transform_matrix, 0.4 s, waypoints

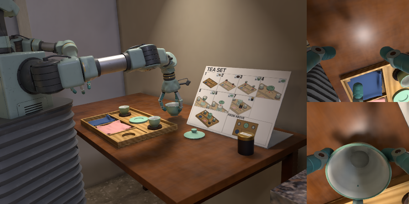R 665 -334 67, 12 -2 -99, -99 -10 -12, 76, tips 0 -47 146, 40 23 147, -39 22 146. L 545 179 158, 16 -7 -98, 97 -15 17, 75, tips 0 45 146, 39 -23 146, -39 -23 146. Base. Camera -536 -987 442, 82 52 -24, 52 -85 -7
right matrix: 0.094 -0.988 0.124 0.665 -0.995 -0.098 -0.024 -0.334 0.035 -0.121 -0.992 0.067; gripper: 0.076; thumb: 0.000 -0.047 0.146; index: 0.040 0.023 0.147; middle: -0.039 0.022 0.146
left matrix: 0.164 0.974 0.159 0.545 0.986 -0.154 -0.070 0.179 -0.043 0.169 -0.985 0.158; gripper: 0.075; thumb: 0.000 0.045 0.146; index: 0.039 -0.023 0.146; middle: -0.039 -0.023 0.146
base: 0.000 0.000 0.000

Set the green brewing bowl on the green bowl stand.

right matrix: 0.095 -0.988 0.122 0.641 -0.995 -0.098 -0.023 -0.302 0.035 -0.119 -0.992 0.101; gripper: 0.061; thumb: 0.000 -0.040 0.146; index: 0.029 0.017 0.145; middle: -0.028 0.016 0.144
left matrix: 0.164 0.973 0.160 0.545 0.986 -0.154 -0.070 0.179 -0.043 0.169 -0.985 0.158; gripper: 0.076; thumb: 0.000 0.046 0.146; index: 0.040 -0.023 0.146; middle: -0.040 -0.022 0.146
